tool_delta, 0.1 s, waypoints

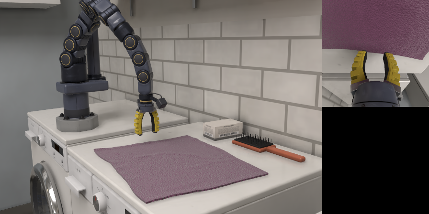R -52 295 1093, 0 100 1, -89 0 -45, 39. Camera 353, 0 20 98, 100 2 0

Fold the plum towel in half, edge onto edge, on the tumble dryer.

R500500501500501498498
